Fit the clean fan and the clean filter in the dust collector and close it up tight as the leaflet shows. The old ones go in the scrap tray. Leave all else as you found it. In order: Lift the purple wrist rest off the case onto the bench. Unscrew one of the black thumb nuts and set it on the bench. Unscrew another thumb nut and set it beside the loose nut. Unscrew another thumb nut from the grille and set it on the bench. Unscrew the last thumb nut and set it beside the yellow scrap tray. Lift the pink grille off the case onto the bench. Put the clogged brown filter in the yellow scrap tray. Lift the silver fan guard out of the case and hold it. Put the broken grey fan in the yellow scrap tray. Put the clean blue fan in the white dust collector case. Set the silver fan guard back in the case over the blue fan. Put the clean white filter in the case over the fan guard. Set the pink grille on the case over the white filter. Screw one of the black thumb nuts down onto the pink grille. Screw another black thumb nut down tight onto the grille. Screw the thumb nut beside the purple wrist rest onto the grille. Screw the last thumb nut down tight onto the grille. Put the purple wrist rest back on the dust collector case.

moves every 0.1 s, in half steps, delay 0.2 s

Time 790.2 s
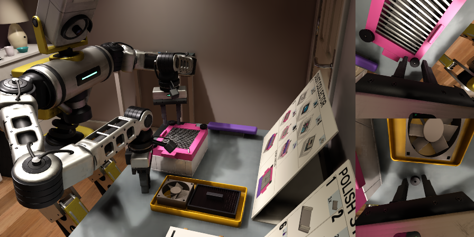C525 R468635429500600500499500400036e428582369 L488615488500600501400500496036e503581555

hold
hold
hold
hold
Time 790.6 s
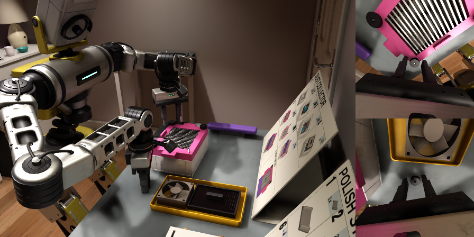C525 R468635429500600500499500400036e428582369 L487615488500600501404500472036e503582555

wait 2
L500500500500500500496
hold
L502500501500500500496
hold
L500500500500500500496
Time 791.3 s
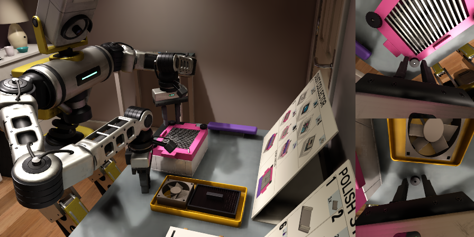C525 R468635429500600500499500400036e428582369 L487615488500600501404500472029e503582555

hold
L500500500500500500496
L500500500
L500500500500500500496
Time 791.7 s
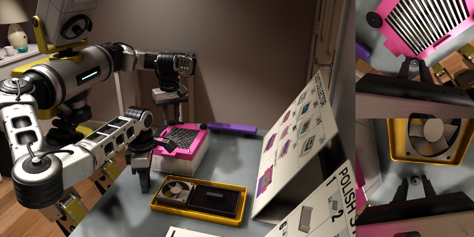C525 R468635429500600500499500400036e428582369 L488615488500600501404500472023e503582555

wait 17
L500500500500510500500
L500500500500540500500
L500500500500566500500
L500500500500576500500
L500500500500578500500
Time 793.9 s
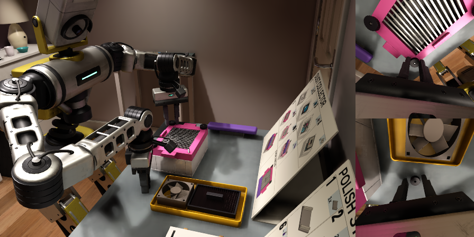C525 R468635429500600500499500400036e428582369 L488615488500600501401500485023e503582555

L500500500500580500500
L500500500500580500500
L500500500500580500500
L500500500500580500500
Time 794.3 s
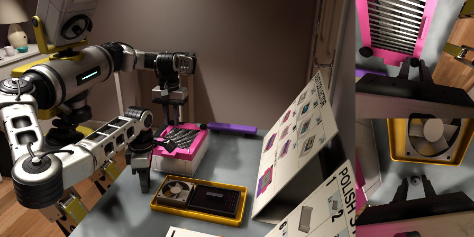C525 R468635429500600500499500400036e428582369 L488615488501600501409500542023e503581555

L500500500500578500500
L500500500500578500500
L500500500500580500500
L500500500500580500500
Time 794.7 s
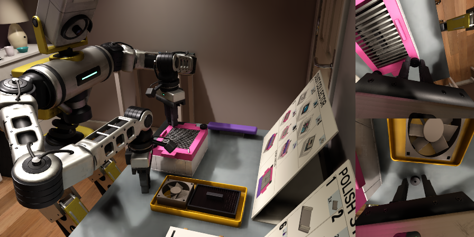C525 R468635429500600500499500400036e428582369 L488615488501600500449500586023e503580555

L500500500500580500500
L500500500500578500500
L500500500502578501500
L500500500502580501500
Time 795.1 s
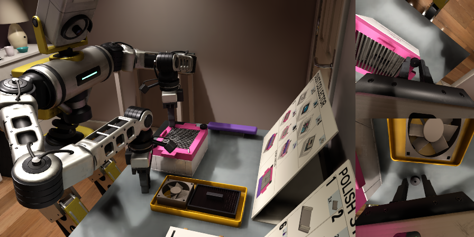C525 R468635429500600500499500400036e428582369 L488615488501600500506500600023e503580556

L500500500500580500500
L500500500500578500500
L500500500500578500500
L500500500500580500500
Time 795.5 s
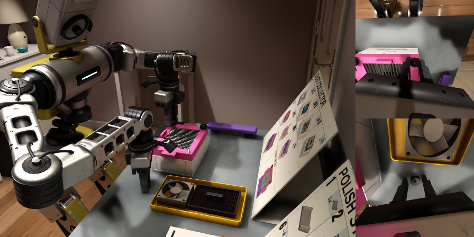C525 R468635429500600500499500400036e428582369 L488615488500600500561500579023e503579556

L500500500500570500500
L500500500500540500500
hold
hold
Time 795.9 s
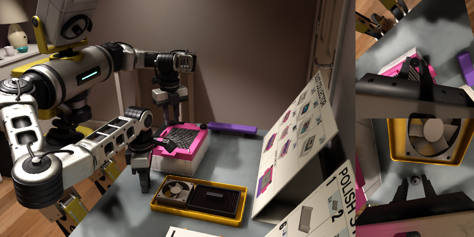C525 R468635429500600500499500400036e428582369 L488615488500600499594500534023e503579556

L500500500500500500515
L500500500500500500513
hold
hold
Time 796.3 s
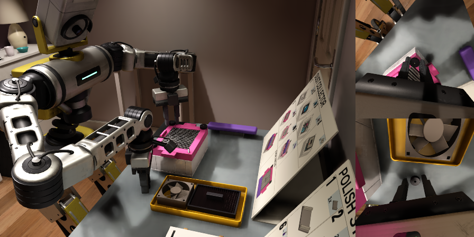C525 R468635429500600500499500400036e428582369 L488615488500600499596500528037e503579556

hold
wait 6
L500500500500492500500
L500500500500470500500
L500500500500448500500
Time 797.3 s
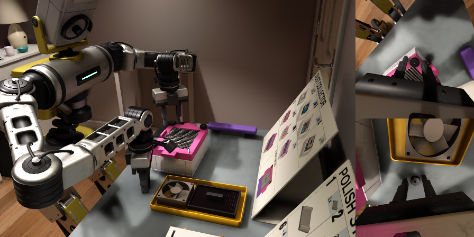C525 R468635429500600500499500400036e428582369 L488615488500600499596500529036e503579556

L500500500500440500500
L500500500500438500500
L500500500500438500500
L500500500500438500500
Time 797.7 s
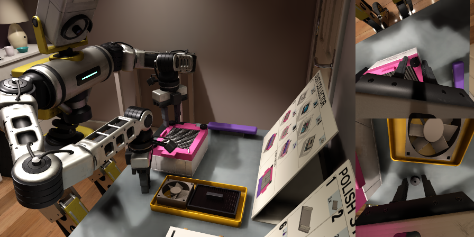C525 R468635429500600500499500400036e428582369 L488615488500600500578500562036e503579556

L500500500500440500500
L500500500500440500500
L500500500500438500500
L502500501500438500500
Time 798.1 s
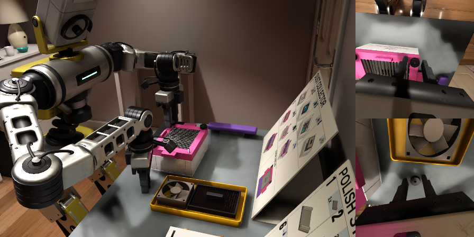C525 R468635429500600500499500400036e428582369 L488615488500600500542500591036e503579556

L502500501500438500500
L500500500500438500500
L500500500500440500500
L500500500500440500500
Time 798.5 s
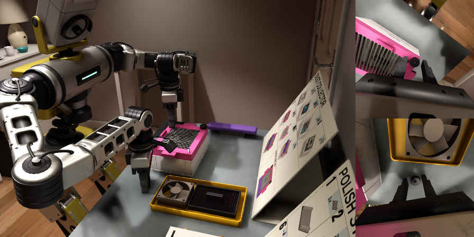C525 R468635429500600500499500400036e428582369 L488615488501600500496500600036e503580556

L500500500500438500500
L498500499500438500500
L500500500500438500500
L500500500501440498500
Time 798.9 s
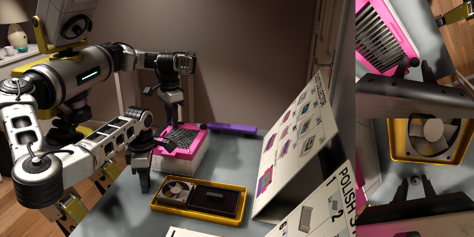C525 R468635429500600500499500400036e428582369 L488615488500600500452500588036e503581555

L500500500501440498500
L498500499500438500500
L498500499500438500500
L500500500500440500500
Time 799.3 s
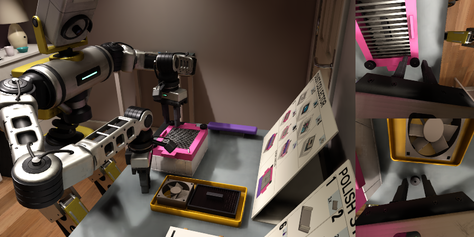C525 R468635429500600500499500400036e428582369 L488615488501600501418500557036e503581555

L500500500500440500500
L500500500500438500500
L500500500500438500500
L499500502500438500500
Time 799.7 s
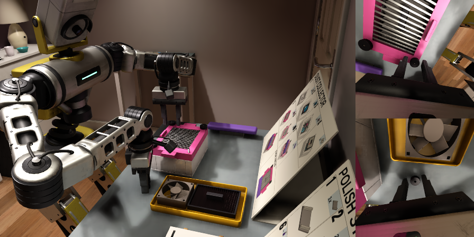C525 R468635429500600500499500400036e428582369 L488615488500600501401500514036e503582554

L499500502500446500500
L500500500500470500500
hold
hold
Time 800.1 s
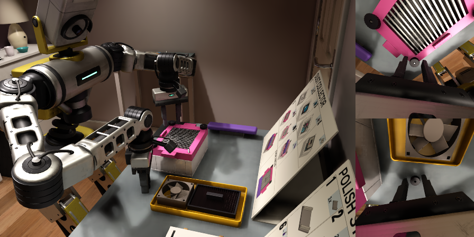C525 R468635429500600500499500400036e428582369 L487615488500600501404500473036e502583555

L502500501
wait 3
L500500500500500500496
hold
L500500500500500500496
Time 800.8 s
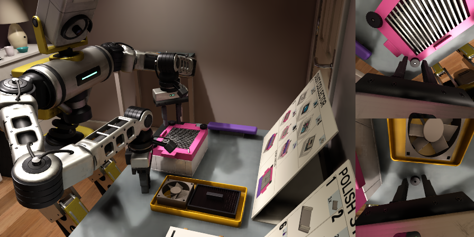C525 R468635429500600500499500400036e428582369 L488615488500600501404500472035e502583555

hold
L500500500500500500496
hold
L500500500500500500496
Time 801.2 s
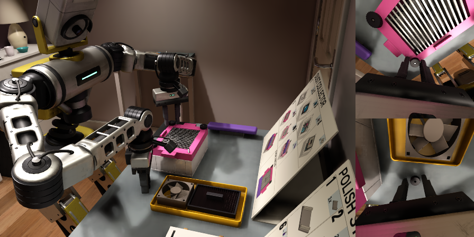C525 R468635429500600500499500400036e428582369 L488615488499600501404500472024e502583555

hold
L500500500500500500496
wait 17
L500500500500510500500
L500500500500540500500
L500500500500566500500
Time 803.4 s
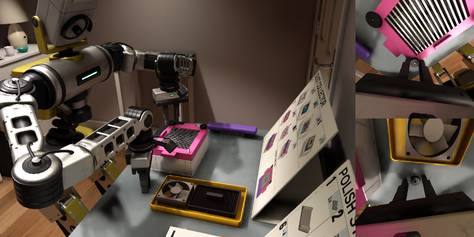C525 R468635429500600500499500400036e428582369 L488615488499600501404500472023e502583555

L500500500500578500500
L500500500500580500500
L500500500500578500500
L500500500500578500500
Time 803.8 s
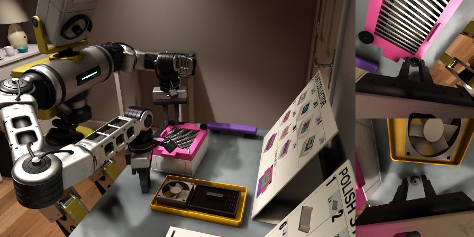C525 R468635429500600500499500400036e428582369 L488615488500600501401500514023e502582555

L500500500500580500500
L500500500500580500500
L500500500500580500500
L500500500500580500500
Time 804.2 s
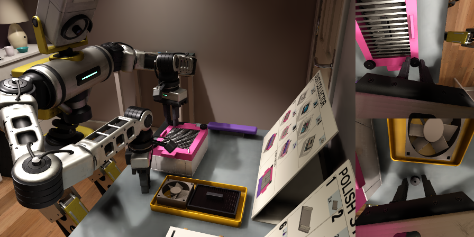C525 R468635429500600500499500400036e428582369 L488615488501600501426500567023e503581555

L500500500499580502500
L500500500499572502500
L500500500500552500500
L500500500500536500505
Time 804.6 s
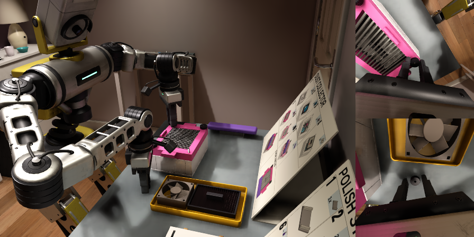C525 R468635429500600500499500400036e428582369 L488615488501600500477500597023e503581556

L500500500500528500500
L500500500500526500500
L500500500500526500500
L500500500500526500500
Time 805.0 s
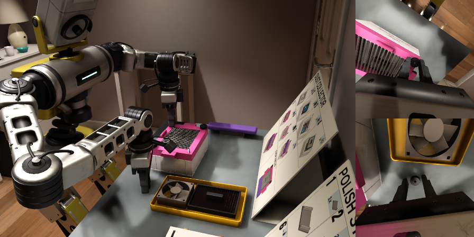C525 R468635429500600500499500400036e428582369 L488615488501600500508500600022e503580556

L500500500500498500500
L500500500500488500500
hold
hold
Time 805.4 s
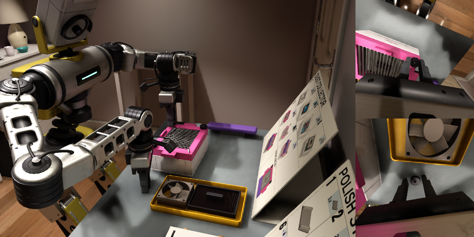C525 R468635429500600500499500400036e428582369 L488615488501600500519500598022e503580556

hold
L500500500500500500515
hold
hold
hold
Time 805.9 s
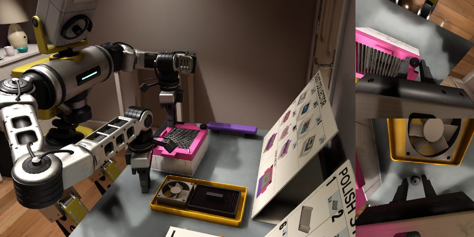C525 R468635429500600500499500400036e428582369 L488615488501600500517500598037e503580556

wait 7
L500500500500492500500
L500500500500470500500
L500500500500448500500
L500500500500440500500
